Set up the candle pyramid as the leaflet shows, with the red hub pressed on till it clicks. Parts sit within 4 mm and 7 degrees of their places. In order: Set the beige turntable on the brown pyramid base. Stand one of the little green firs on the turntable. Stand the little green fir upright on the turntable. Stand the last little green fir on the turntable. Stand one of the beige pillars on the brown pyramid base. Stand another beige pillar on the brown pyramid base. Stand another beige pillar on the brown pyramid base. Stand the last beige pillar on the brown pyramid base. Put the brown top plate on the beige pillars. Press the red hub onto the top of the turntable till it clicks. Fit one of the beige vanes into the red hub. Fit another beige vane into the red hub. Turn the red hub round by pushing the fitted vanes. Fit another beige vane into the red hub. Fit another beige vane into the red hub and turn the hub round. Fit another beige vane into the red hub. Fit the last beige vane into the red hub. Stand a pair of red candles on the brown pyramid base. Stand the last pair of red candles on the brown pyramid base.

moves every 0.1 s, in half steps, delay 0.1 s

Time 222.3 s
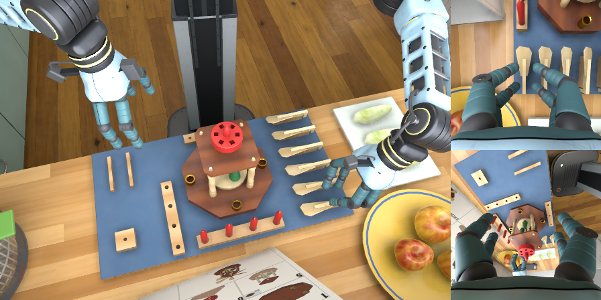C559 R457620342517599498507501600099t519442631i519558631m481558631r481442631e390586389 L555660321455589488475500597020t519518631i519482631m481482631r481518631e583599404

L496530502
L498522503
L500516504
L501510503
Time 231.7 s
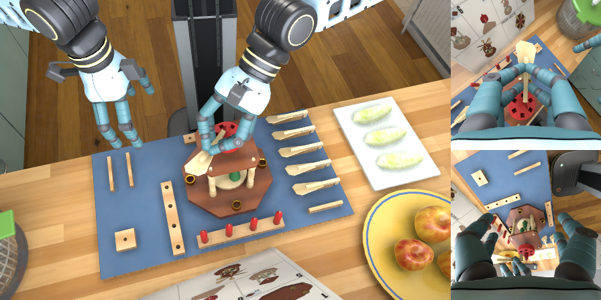C559 R457620342517598498507501600099t519442631i519558631m481558631r481442631e390586389 L493620327453575454415477548000t519505630i519494631m481490630r481510630e579578401

L499500502
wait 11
L502500501
hold
hold
hold
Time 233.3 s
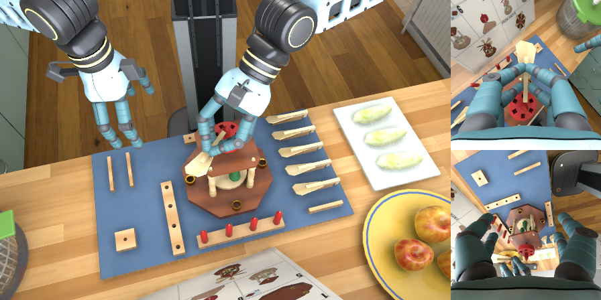C559 R457620342517598498507501600099t519442631i519558631m481558631r481442631e390586389 L493620327453575454415477548000t519505630i519494631m481490630r481510630e579579401

L500500504499500497500
L499500506501500494500
L497500505502500489500
L495500504501500487500
L493502503501502484500
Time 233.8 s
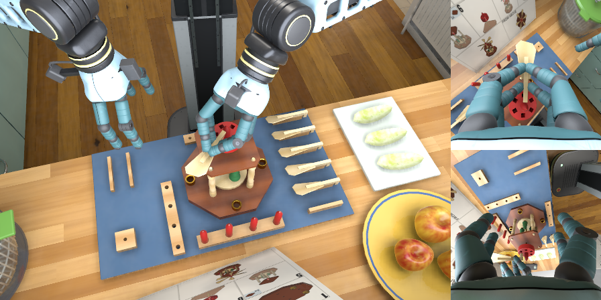C559 R457620342517599498507501600099t519442631i519558631m481558631r481442631e390586389 L493620327456577454415479548000t519505630i519494631m481490630r481510630e578578400

L492502502500502481500
L493502503501502479500
L494502501501502479500
L496504502503502481500
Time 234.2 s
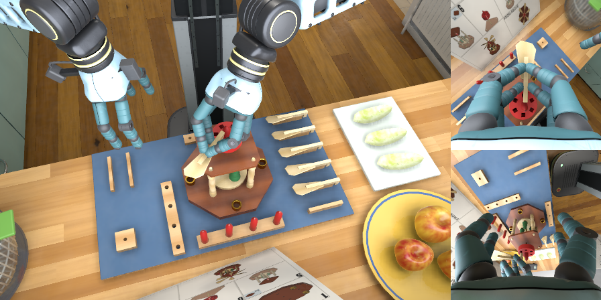C559 R457620342517599498507501600099t519442631i519558631m481558631r481442631e390586389 L492621327464582455414488549000t519505630i519494631m481490630r481510630e573575398

L496504502501500484500
L496504502501500487500
hold
L499502502500500496500
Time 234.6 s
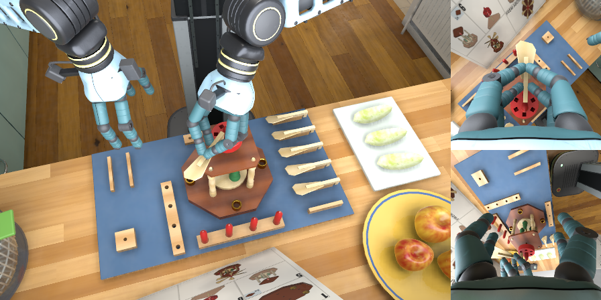C559 R457620342517599498507501600099t519442631i519558631m481558631r481442631e390586389 L491622327472585456413497549000t519505630i519494631m481490630r481510630e569573397

L501502503
hold
hold
hold
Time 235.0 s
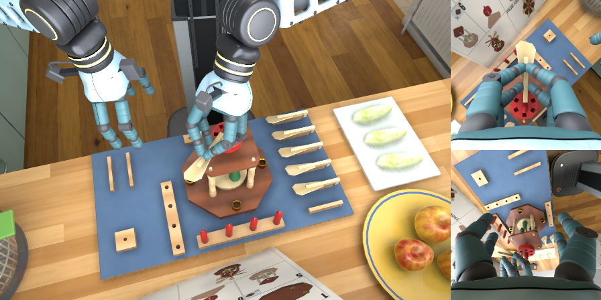C559 R457620342517598498507501600099t519442631i519558631m481558631r481442631e390586389 L491623327474586456413499549000t519505630i519494631m481490630r481510630e568573396

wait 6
L501500503498502499500
hold
L501500503497502498500e494494501
hold
hold
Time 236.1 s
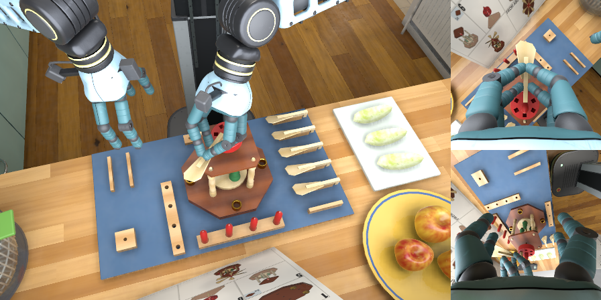C559 R457620342517598498507501600099t519442631i519558631m481558631r481442631e390586389 L491623327474586456414500550000t519505630i519494631m481490630r481510630e568573396

L501500503
L501504503
L501506503
L501506503
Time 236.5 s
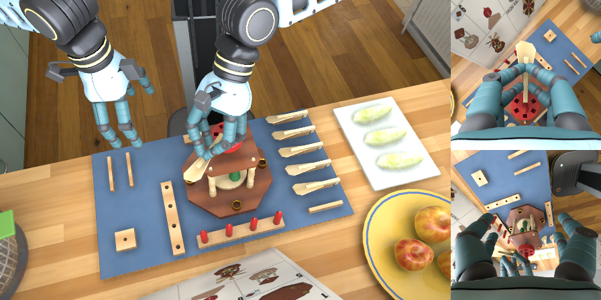C559 R457620342517598498507501600099t519442631i519558631m481558631r481442631e391587389 L491623327474586455414500550000t519505630i519494631m481490630r481510630e567572397

L501506503
L501506503
L501504503
L502504504
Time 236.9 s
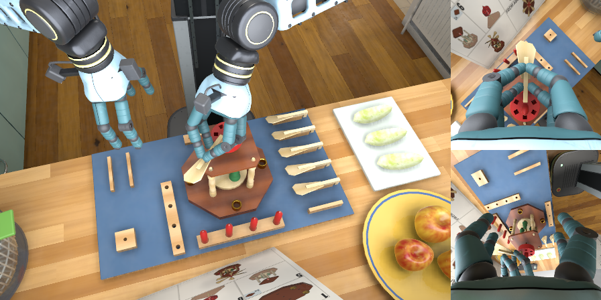C559 R457620342517598498507501600099t519442631i519558631m481558631r481442631e391587389 L491624327474586455414500550000t519505630i519494631m481490630r481510630e567573397

L502504504
L502506504
L502506501
hold
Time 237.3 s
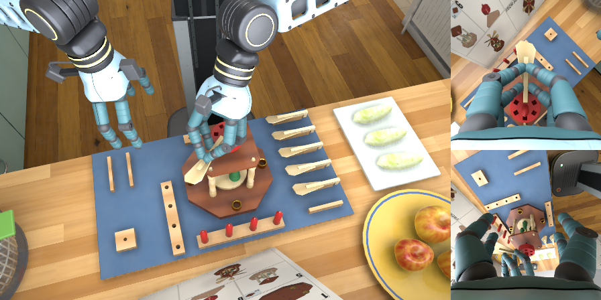C559 R457620342517598498507501600099t519442631i519558631m481558631r481442631e391587389 L491625327474586455414500550000t519505630i519494631m481490630r481510630e568573397

L500502500
L499502502
hold
hold
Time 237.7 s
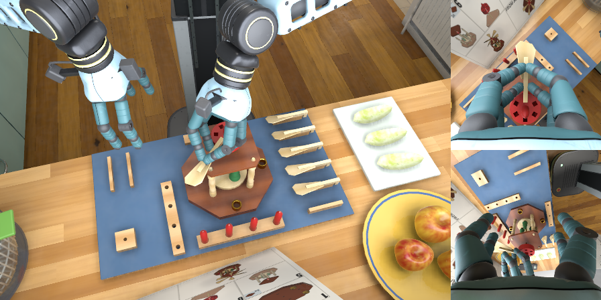C559 R457620342517598498507501600099t519442631i519558631m481558631r481442631e391587389 L491626327474586455414500550000t519505630i519494631m481490630r481510630e567574396

hold
hold
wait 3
Lt500494498i500510495m500508497r500492497
Lt500501499i500501498m500502499r500499499
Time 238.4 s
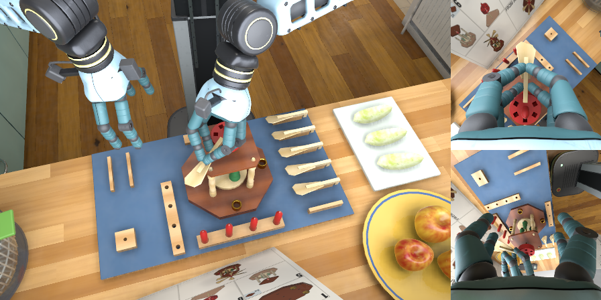C559 R457620342517598498507501600099t519442631i519558631m481558631r481442631e391587389 L491627327474586455414500550000t519505630i519494631m481490630r481510630e567574396

Lt500510501i500491500m500494501r500506501
Lt500512500i500488500m500492501r500508501
Lm500491501r500508501
Lm500495500
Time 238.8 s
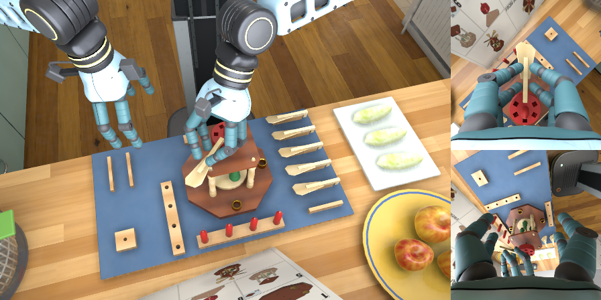C559 R457620342517598498507501600099t519442631i519558631m481558631r481442631e391587389 L491627327474586455414500550012t519515631i519487631m481485631r481515631e567574396

Lm500498500r500502500
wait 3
L501496503
L501490503
L502480504
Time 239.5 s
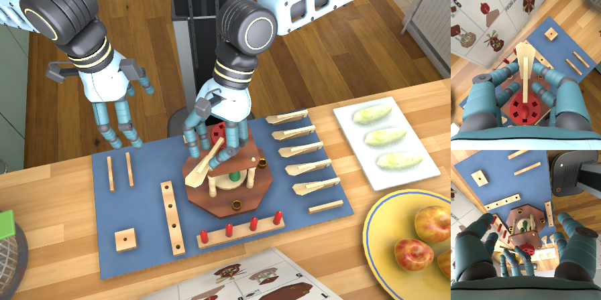C559 R457620342517598498507501600099t519442631i519558631m481558631r481442631e391587389 L491626327474586455414500550020t519518631i519482631m481482631r481518631e567574396

L502468504
L501458506
L500454504
L500460504
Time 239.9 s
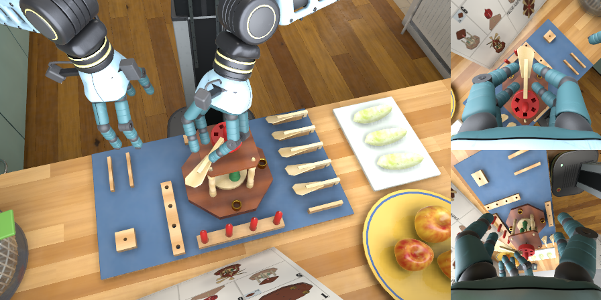C559 R457620342517598498507501600099t519442631i519558631m481558631r481442631e391587389 L491621327474586455414500550020t519518631i519482631m481482631r481518631e567572397

L501470503
L501482503
hold
hold
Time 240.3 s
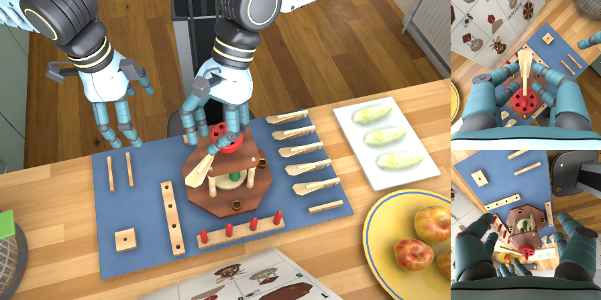C559 R457620342517598498507501600099t519442631i519558631m481558631r481442631e391587389 L491616327474586455414500550020t519518631i519482631m481482631r481518631e567570397

hold
L508498503501502498500
L514498504501504498500
L527498503500508500500
L537500505500514500500
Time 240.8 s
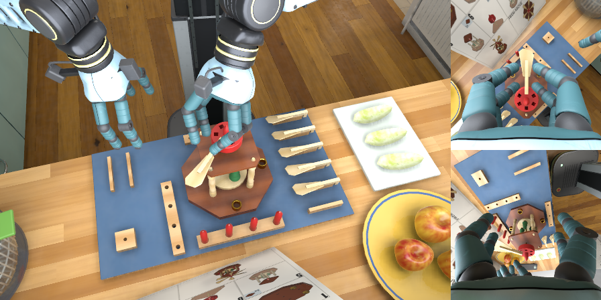C559 R457620342517598498507501600099t519442631i519558631m481558631r481442631e391587389 L492616327474586456414501552020t519518631i519482631m481482631r481518631e568570397

L553500505501518498500
L566500508501522498500
L579498510501526498500
L587498512501530498500
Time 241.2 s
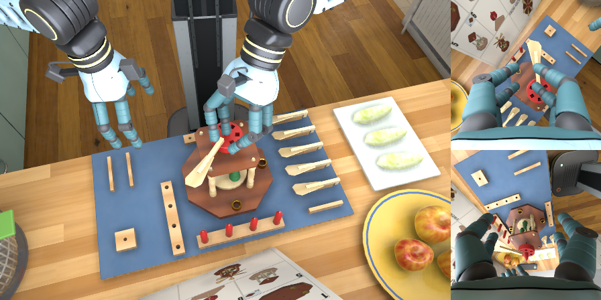C559 R457620342517598498507501600099t519442631i519558631m481558631r481442631e391587389 L502616328470586459421501561020t519518631i519482631m481482631r481518631e574572400

L590498511501532498500
L588498510502532497500e545514530
L589498509502530497500
L587504508502530497500
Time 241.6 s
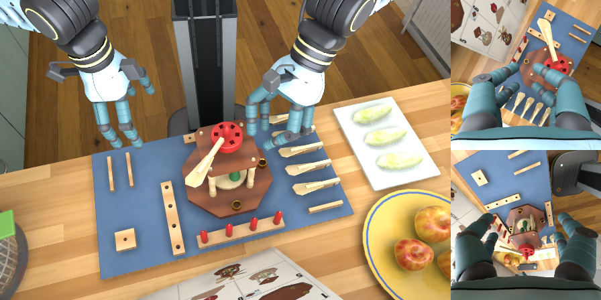C559 R457620342517598498507501600099t519442631i519558631m481558631r481442631e391587389 L517615329464587466434502575020t519518631i519482631m481482631r481518631e585576406

L583514507502528497500
L577524506501528498500
L568538508501526498500
L561548508501524498500
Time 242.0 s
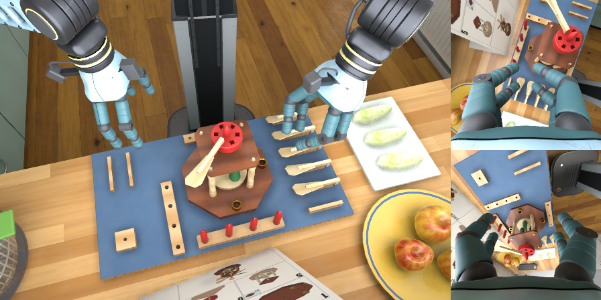C559 R457620342517598498507501600099t519442631i519558631m481558631r481442631e391587389 L532618330460588473448502585020t519518631i519482631m481482631r481518631e590579411

L554560508502522497500
L550568508502520497500
L548574506501518498500
L545574507501518498500
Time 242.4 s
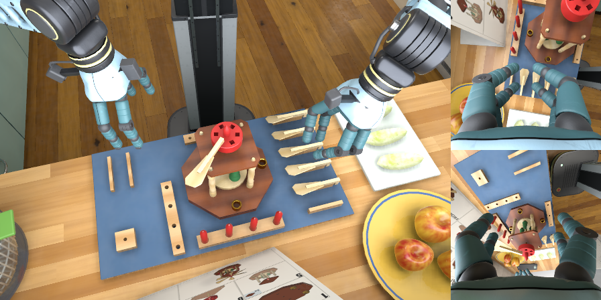C559 R457620342517598498507501600099t519442631i519558631m481558631r481442631e391587389 L542629331457588480460501592020t519518631i519482631m481482631r481518631e593584413

L541574507501518498500
L535574508501516498500
L529574506501514498500e494522494
L523572505499510497500
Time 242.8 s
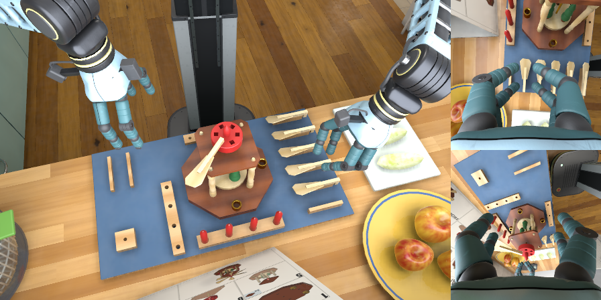C559 R457620342517599498507501600099t519442631i519558631m481558631r481442631e391587389 L549643332456589486470501595020t519518631i519482631m481482631r481518631e594590414

L516568505499508497500
L510566504
L503556502
L499550502
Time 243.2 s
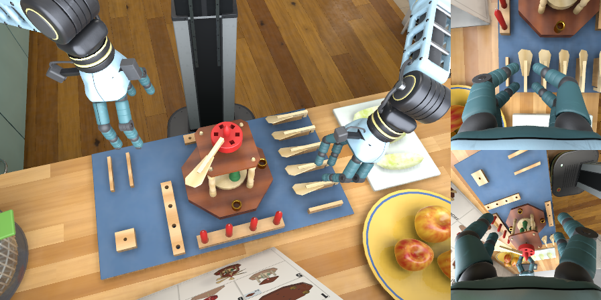C559 R457620342517599498507501600099t519442631i519558631m481558631r481442631e390586389 L552655333456589488475501597020t519518631i519482631m481482631r481518631e594594413

L497540501
L497532501
L497522501
L499514502
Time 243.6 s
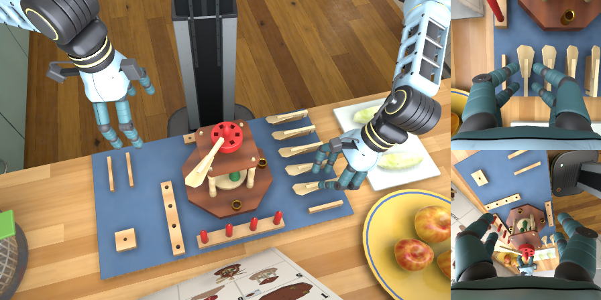C559 R457620342517599498507501600099t519442631i519558631m481558631r481442631e390586389 L551662332456589488475501597020t519518631i519482631m481482631r481518631e592597412

hold
L501504503
hold
hold
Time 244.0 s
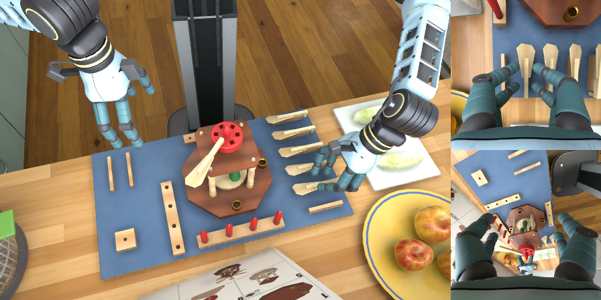C559 R457620342517599498507501600099t519442631i519558631m481558631r481442631e390586389 L552664332456589487475501597020t519518631i519482631m481482631r481518631e592598412

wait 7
L498500503
L498502503
L497506505i500501500r500499500
L498508503t500497499i500506498m500506498r500494498
L498510503t500498500i500502500m500502500r500498500
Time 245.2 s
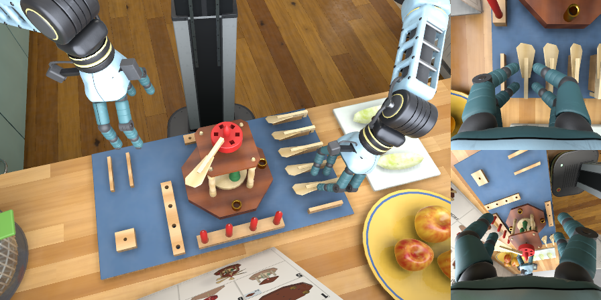C559 R457620342517599498507501600099t519442631i519558631m481558631r481442631e390586389 L551665332456589487474501597020t519518631i519482631m481482631r481518631e592598412

L499512502t500498500i500504499m500504499r500496499
L499512502i500499501m500500501r500500501
L501510503t500498499i500503499m500503499r500496499
L501506503t500501501i500499501m500498501r500501501
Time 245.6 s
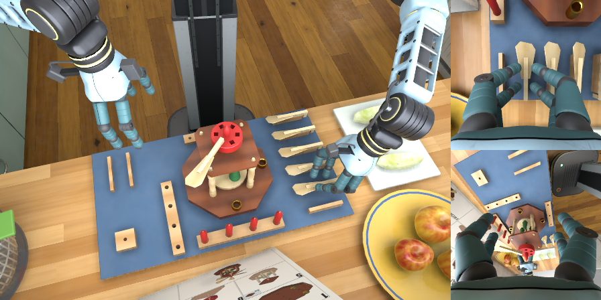C559 R457620342517599498507501600099t519442631i519558631m481558631r481442631e390586389 L551667332456589487474501597014t519516631i519486630m481485630r481515630e591599412

Lt500498500i500504499m500504499r500496499
L500500504t500495498i500508497m500508497r500492497
L500500504t500495501i500503501m500503501r500496501
Lt500497500i500502501m500502501r500498501
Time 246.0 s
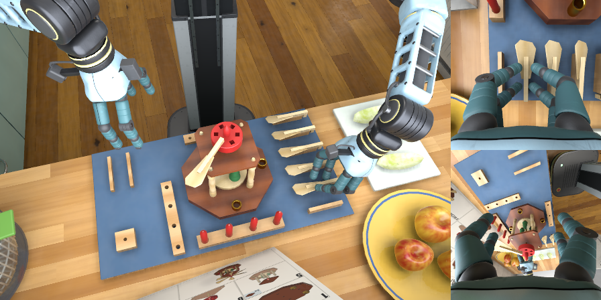C559 R457620342517599498507501600099t519442631i519558631m481558631r481442631e390586389 L552668332456589487474501597010t519514630i519488630m481488630r481512630e591599412

Lt500498501i500500502m500496501r500504501
Lt500496500i500503501
Li500504500m500497500r500503500
Lt500496500i500505500
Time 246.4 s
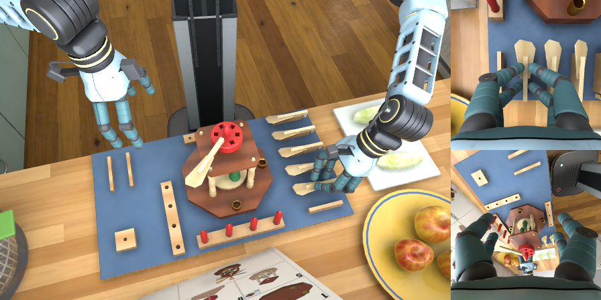C559 R457620342517599498507501600099t519442631i519558631m481558631r481442631e390586389 L552668333456589487474501597003t519510631i519490631m481486631r481513631e592600412

Lt500499500i500501500r500499500
Lt500497498i500505497m500506498r500494498
Lt500497500i500503500m500504500r500496500
L499498502r500496500
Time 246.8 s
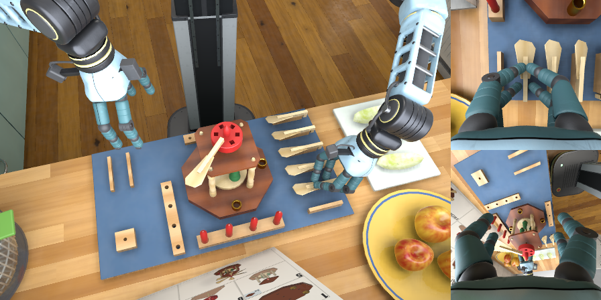C559 R457620342517599498507501600099t519442631i519558631m481558631r481442631e390586389 L552668333456589487474501597000t519507630i519494631m481488630r481511630e592600412

Lt500499500i500501500m500498501r500502501
Lt500498498i500505497m500503498r500497498
Lt500495496i500510494m500508496r500492496
Lt500491496i500514493m500513495r500487495
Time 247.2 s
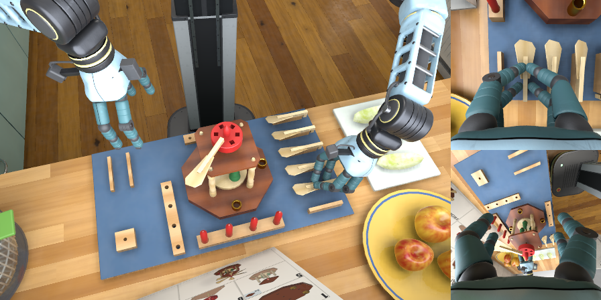C559 R457620342517599498507501600099t519442631i519558631m481558631r481442631e390586389 L552668332456589487474501597000t519507631i519494631m481488630r481510630e591600412

Li500513494m500511496
Lr500489496
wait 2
L499496502
L499494502
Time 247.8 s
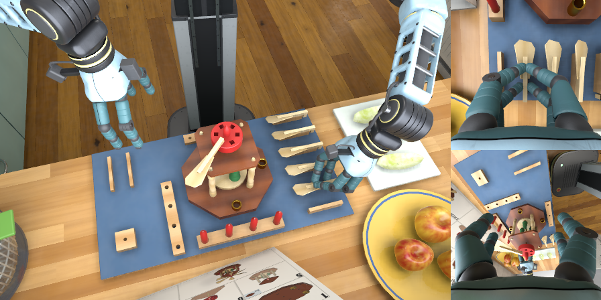C559 R457620342517599498507501600099t519442631i519558631m481558631r481442631e390586389 L552668332456589487474501597000t519506630i519494631m481489630r481509630e591600412

L498488503
L498480503500498500500
L500468504500492500500
L501456503499486502500
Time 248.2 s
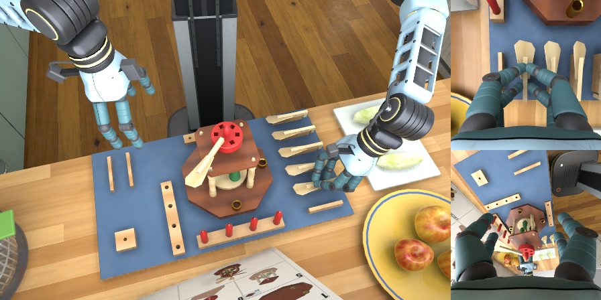C559 R457620342517599498507501600099t519442631i519558631m481558631r481442631e390586389 L551667332456589487474501597000t519506630i519494631m481489630r481509630e592599412

L501446503499478502500
L501436503501470503500
L498426503502462501500
L500422504502458501500e519462519
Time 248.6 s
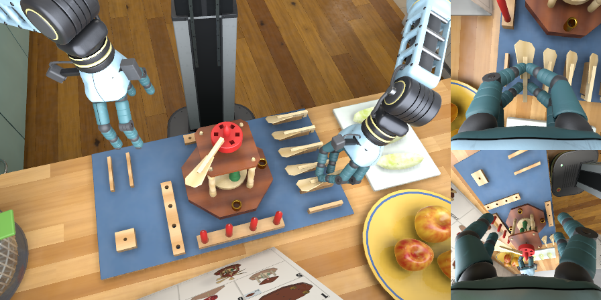C559 R457620342517599498507501600099t519442631i519558631m481558631r481442631e390586389 L552658332458589482463501593000t519506630i519494631m481489630r481509630e595595415

L500418504502456501500
L501416506501454503500
L497416505501454503500
L492416505501456503500
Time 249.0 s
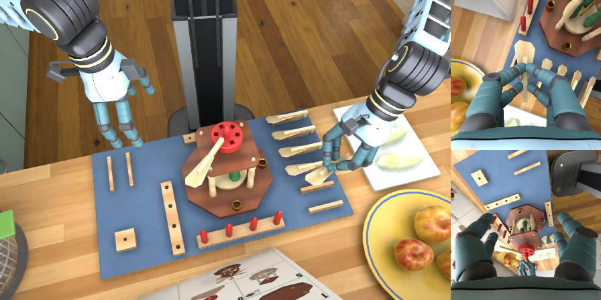C559 R457620342517599498507501600099t519442631i519558631m481558631r481442631e390586389 L552644333463589472439500580000t519506630i519494631m481489630r481509630e599589420

L486418503501456503500
L480418502501458503500
L473422502502458501500
L465424499502458501500
